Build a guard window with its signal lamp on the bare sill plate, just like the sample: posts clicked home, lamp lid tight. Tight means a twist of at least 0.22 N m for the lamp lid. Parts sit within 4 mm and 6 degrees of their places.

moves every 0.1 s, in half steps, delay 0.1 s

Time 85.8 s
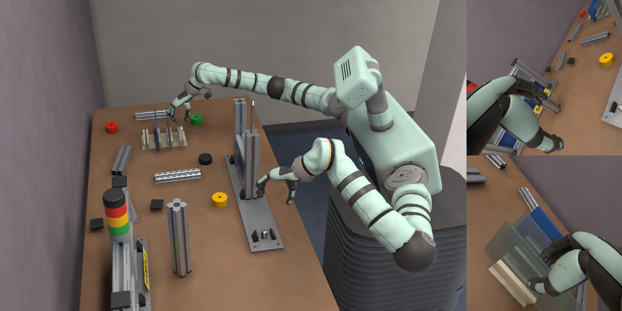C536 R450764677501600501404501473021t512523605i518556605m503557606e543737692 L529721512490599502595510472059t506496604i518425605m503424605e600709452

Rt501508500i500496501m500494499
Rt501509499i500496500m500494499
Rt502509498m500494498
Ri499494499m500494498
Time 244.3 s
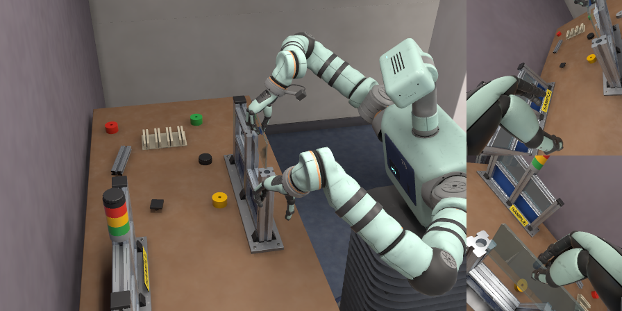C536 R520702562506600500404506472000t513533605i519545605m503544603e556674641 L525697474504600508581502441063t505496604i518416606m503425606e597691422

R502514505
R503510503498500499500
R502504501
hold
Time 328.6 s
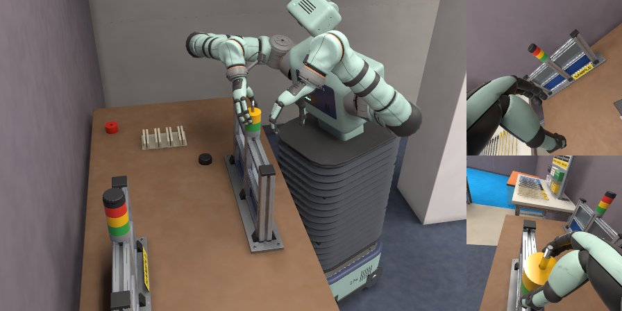C536 R516705588547587485467502406067t509500604i517579605m503580605e471689681 L535671519505600496588497547059t510496604i518424605m504425605e609675536

R480464511
R477462512t503498500
R474470511
R461490514
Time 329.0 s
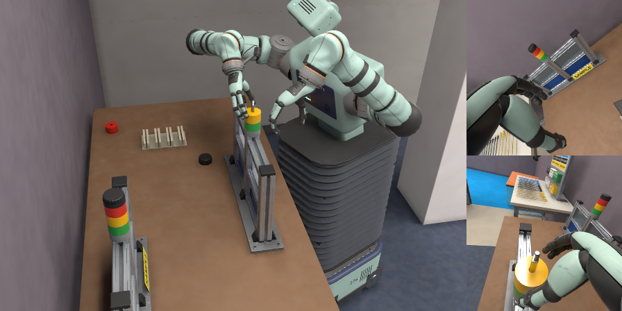C536 R512698590547587485467502406070t512498604i517581605m503581605e471687684 L535671519505600496588497547059t510496604i518424605m504425605e609675536

R448508521
R428520530
R410528538
R397534548
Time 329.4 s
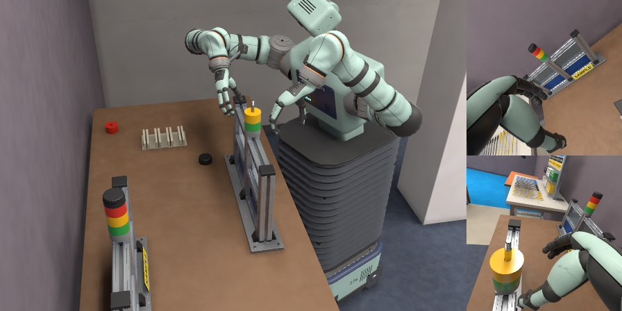C536 R497701595547587485467502406071t512498604i517581605m503581605e468693693 L535671518505600496588497547059t510496604i518424605m504425605e609675536

R392540554
R391542558
R393542557
R397542558
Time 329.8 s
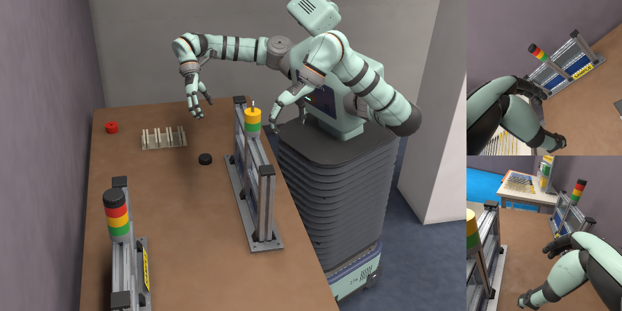C536 R473711606548587485467501406071t512498604i517581605m503581605e467701705 L535671519505600496588497547059t510496604i518424605m504425605e609675536

R397544558499502502500
R396544560499508502500
R397544565500516500500
R401546569502532501500
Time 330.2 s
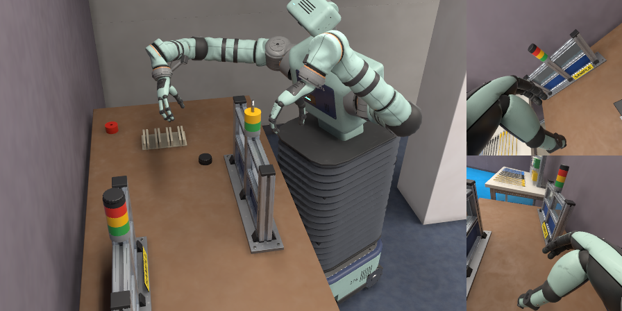C536 R449721619547587482463501407071t512498604i517581605m503581605e468707712 L535671519505600496588497547059t510496604i518424605m504425605e609675536

R402548572502546501500
R406548573499552502500
R408548574499554502500
R412550575502554501500
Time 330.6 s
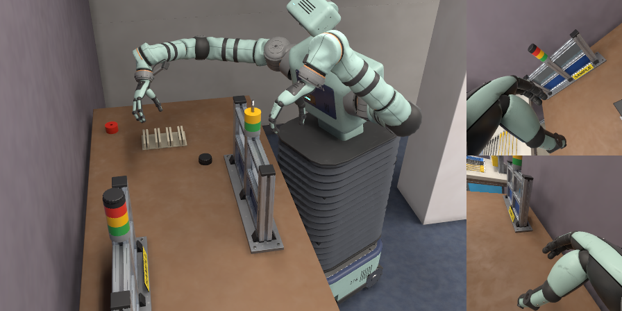C536 R427732634538587468435501424071t512498604i517581605m503581605e471710724 L535670519505600496588497547059t510496604i518424605m504425605e609675536

R413552578501554503500
R414550581499554502500
R417548584499554502500
R421548588499552502500
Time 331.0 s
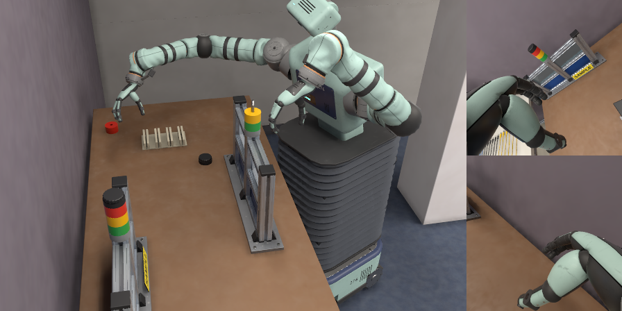C536 R406744651523587455410501456071t512498604i517581605m503581605e473712731 L535671519505600496588497547059t510496604i518424605m504425605e609675536

R426548592499552502500
R431548597501554503500e503504508
R440548596501554503500
R452548593499552502500
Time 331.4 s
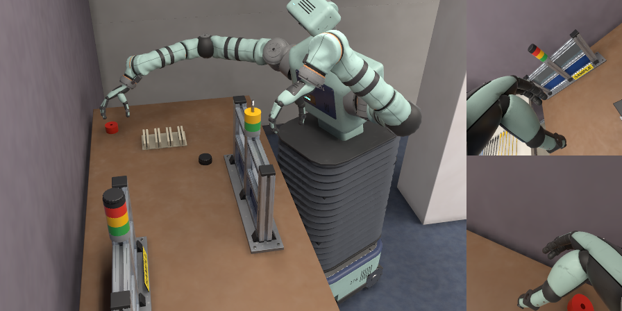C536 R388756672503587450400501494071t512498604i517581605m503581605e475713734 L535671519505600496588497547059t510496604i518424605m504425605e609676536

R463544588499546502500
R477538575501538503500
R487532555501530503500
R493528532500520500500
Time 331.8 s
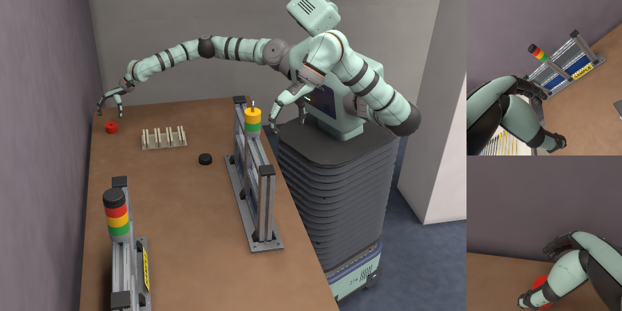C536 R380766690487587452403500526071t512498604i517581605m503581605e476715736 L535670519505600496588497547059t510496604i518424605m504425605e609675536

R499526513500510500500
R501514503
hold
hold
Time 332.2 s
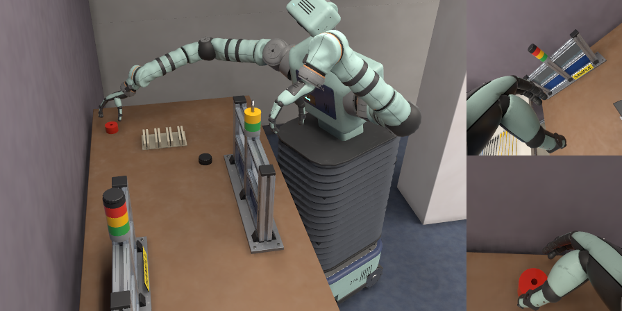C536 R379771693484587453405500532071t512498604i517581605m503581605e476717735 L535671519505600496588497547059t510496604i518424605m504425605e609676536

R504496500
R504498500
R503510499
R503524499500502500500
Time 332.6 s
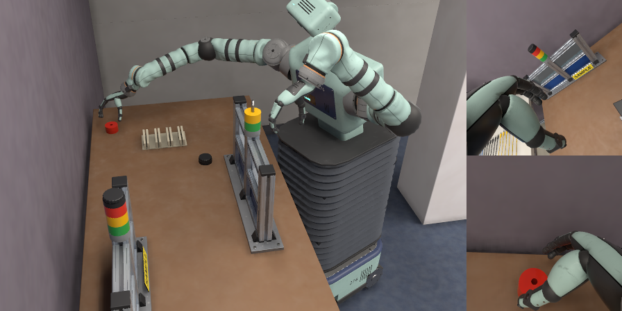C536 R379772693484587453405500532071t512498604i517581605m503581605e476718735 L535670519505600496588497547059t510496604i518424605m504425605e609675536

R504530500
R504530500
R504526502
R504520502
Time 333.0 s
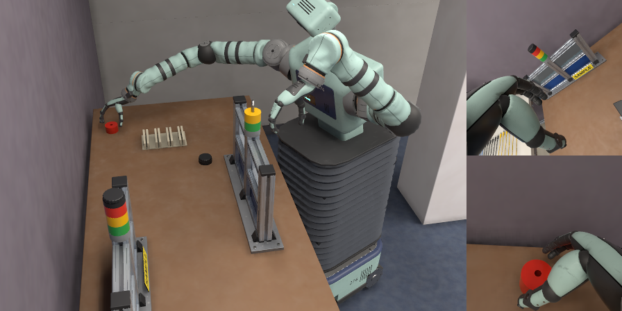C536 R379779693484587453406500533071t512498604i517581605m503581605e476722733 L535671519505600496588497547059t510496604i518424605m504425605e609676536

R503510499
R502500501
hold
hold
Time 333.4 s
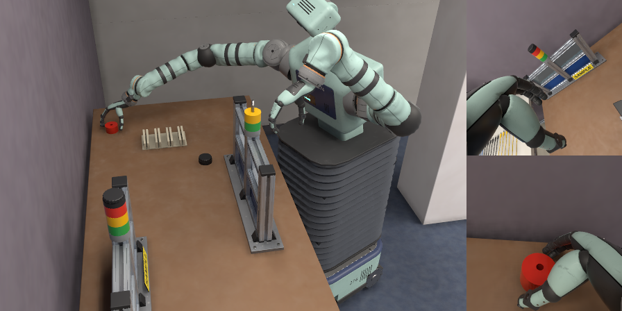C536 R379781693484587453406500533071t512498604i517581605m503581605e476723732 L535670519505600496588497547059t510496604i518424605m504425605e609675536

hold
hold
R505494498
hold
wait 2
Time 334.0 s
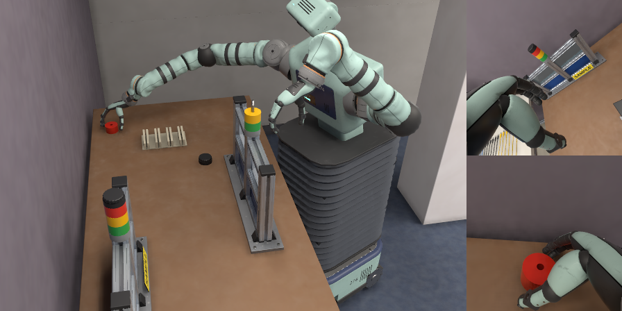C536 R379781693484587453406500533071t512498604i517581605m503581605e476723733 L535670519505600496588497547059t510496604i518424605m504425605e609675536

R503496499t500507500i500493500m500494500
Rt500512500i500488500m500488500
Rt500513500i500487500m500488500
R503496499498502499500t500512500i500487500m500488500
Rt500512500i500489500m500488500
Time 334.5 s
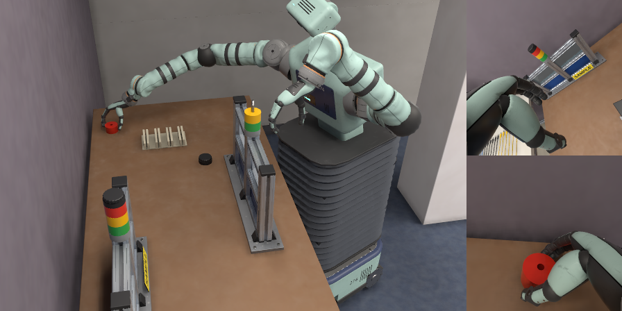C536 R379781693484587453406500533048t513509604i517569605m503570605e476723732 L535671519505600496588497547059t510496604i518424605m504425605e609675536

Rt500503500i500498500m501500500
Rt501510499i500496499m500500499
Rt501517498i500493499m500499499
R502494501i500491499m500496499
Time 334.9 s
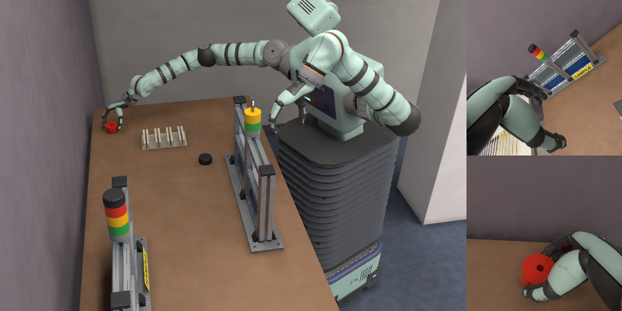C536 R379781693484587453406501534045t513511605i518567605m503568605e476723732 L535670519505600496588497547059t510496604i518424605m504425605e609676536

R502478501t501517497i500488498m500493499
R503462497
R506460485502494501500
R511460470500488500500
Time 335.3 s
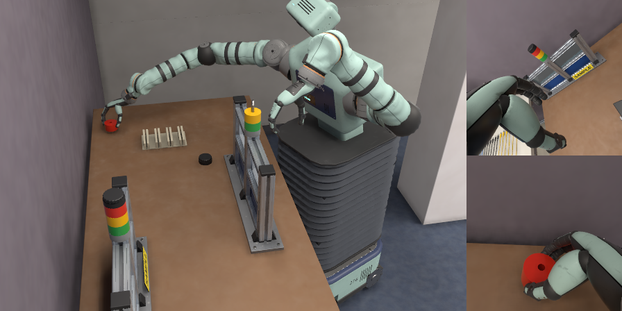C536 R379777692484587453406501533043t512512604i518566605m503568605e476720734 L535670519505600496588497547059t510496604i518424605m504425605e609675536

R517454451500484500500
R524448434500480500500
R534440419500474500500e493474491
R543430409500470500500
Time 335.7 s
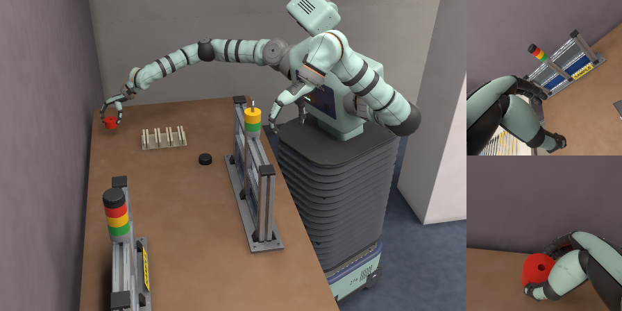C536 R383767680490587451402500520043t512512604i518566605m503567605e475715733 L535671519506600496588497547059t510496604i518424605m504425605e609675536

R547424405498470499500
R550424402498468499500
R555422402500468500500
R558424403500468500500
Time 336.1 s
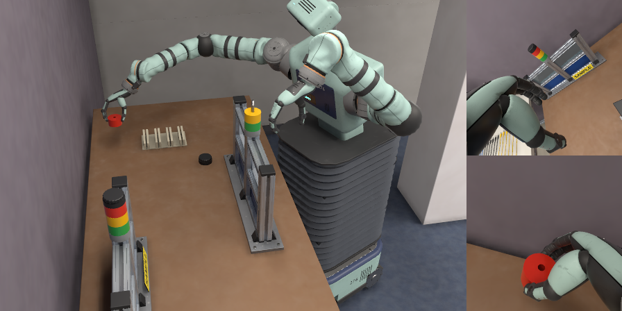C536 R394751659502587450400500497043t512512604i518566605m503567605e473710730 L535671519506600496588497547059t510496604i518424605m504425605e609675536

R563426407498468499500
R567428409498466499500
R570428412498468499500
R572428413498468499500t502517497i499489499m501493499
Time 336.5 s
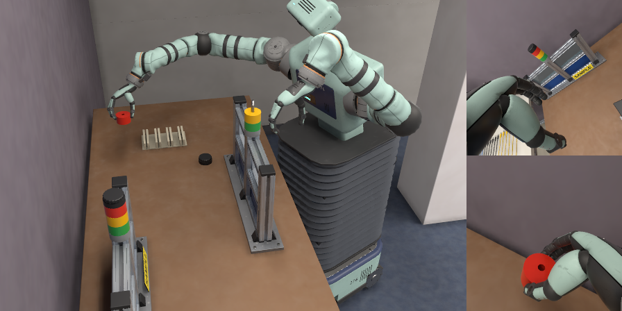C536 R409736638514587452404500473042t513512604i518566605m503567605e471706724 L535671519505600496588497547059t510496604i518424605m504425605e609675536

R576430419500468500500
R580432423500468500500e487478453
R587432424498468499500e490476452
R588432426498468499500
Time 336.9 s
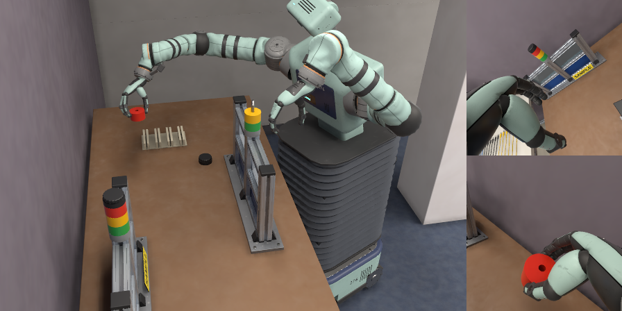C536 R426721621524587457413500451042t513512604i518566605m503567605e469702715 L535671519506600496588497547059t510496604i518424605m504425605e609675536

R591432430500468500500
R593436435500468500500
R595438440500468500500
R600440443498468499500
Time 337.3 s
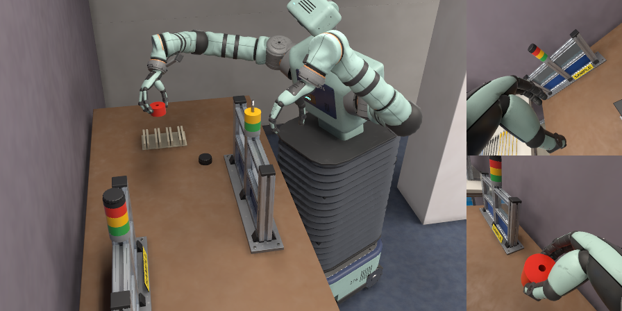C536 R447707605534587464428500431042t513512604i518566605m503567605e468696704 L535671519505600496588497547059t510496604i518424605m504425605e609675536

R605440447498468499500
R609442453500468500500
R613446459501468498500
R615452464499468497500
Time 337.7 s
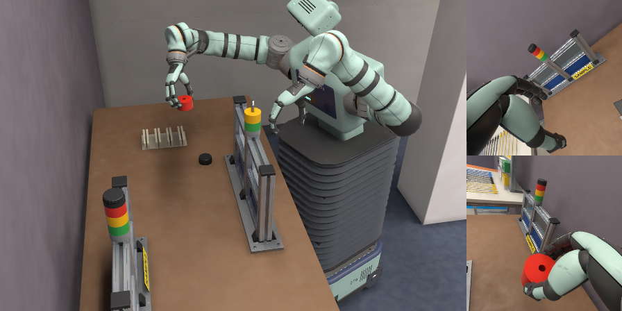C536 R471695594541587474447500415042t513512604i518566605m503567605e469690691 L535671519505600496588497547059t510496604i518424605m504425605e609675536

R616454471498468499500
R617456480498472499500
R614462487500482500500
R606468495
